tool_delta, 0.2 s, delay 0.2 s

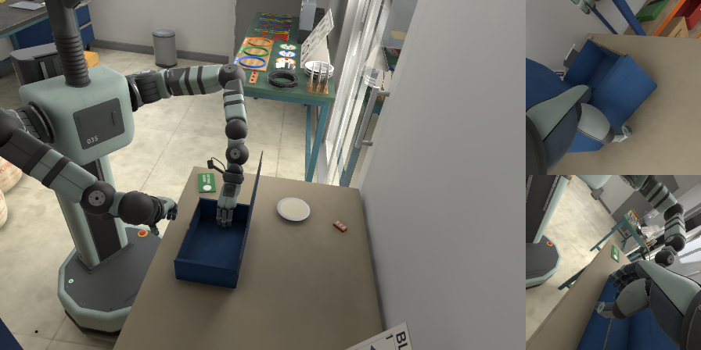R -204 685 625, 2 100 9, 20 -9 97, 40, tips 13 12 104, 18 65 105, 3 66 105, -11 66 102. L -50 789 765, 0 100 0, 16 0 99, 39, tips 13 -13 104, 18 -65 105, 3 -65 105, -10 -65 102. Base. Camera 1628, 6 62 78, 100 -9 0

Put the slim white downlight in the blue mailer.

R500500500500500500501t500500500i500499500m500501500r500500500 L500501494500500500501t500500500i500500500m500500500r500499500 B500500500
